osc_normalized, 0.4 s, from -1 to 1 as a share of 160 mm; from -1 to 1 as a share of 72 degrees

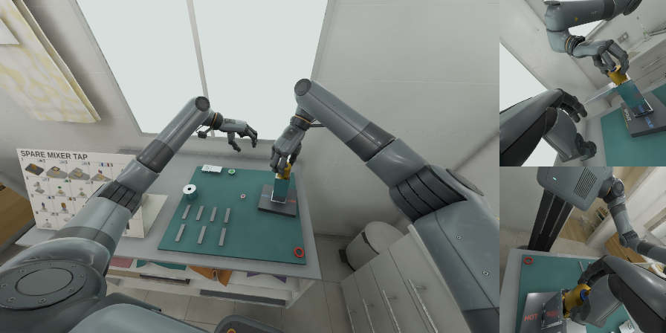R 568 10 210, 0 0 -100, -83 56 0, 39, tips 17 17 124, 26 73 125, 6 73 125, -13 41 67. L 660 177 204, 13 -32 -94, -35 87 -35, 47, tips 17 -15 124, 26 -78 125, 6 -78 125, -13 -41 66. Base. Head 15 43. Camera 131 21 599, 71 19 -68, 26 -97 0

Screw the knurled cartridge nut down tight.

[-0.005, 0.009, -0.002, -0.004, -0.001, -0.404, 0.56, 0.010, 0.159, -0.037, -0.009, -0.043, -0.012, 0.000, -0.045, -0.024, 0.000, 0.000, -0.019, 0.000, 0.000, 0.000, 0.000, 0.000, 0.000, 0.02, 0.000, 0.000, 0.000, 0.000, 0.000, 0.000, 0.000, 0.000, 0.000, 0.000, 0.000, 0.000, 0.000, 0.000, 0.000, 0.000, 0.000]
